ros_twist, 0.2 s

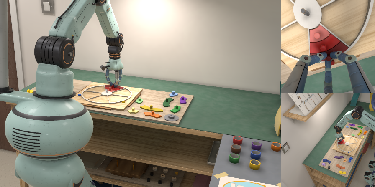R 535 -16 42, 0 0 -100, 80 60 0, 11, tips 0 -12 146, 13 7 146, -11 7 146. Base. Camera -1238 -747 734, 89 29 -36, 32 -95 2

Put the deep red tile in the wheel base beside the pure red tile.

twist: {linear: {x: 0.000, y: 0.000, z: 0.026}, angular: {x: 0.00, y: 0.00, z: 0.00}}
gripper: {position: 0.018}
thumb: {thumb_x: 0.000, thumb_y: -0.008, thumb_z: 0.000}
index: {index_x: 0.000, index_y: 0.000, index_z: 0.000}
middle: {middle_x: -0.005, middle_y: 0.003, middle_z: 0.001}
cmd_vel: {linear: {x: 0.000, y: 0.000}, angular: {z: 0.00}}
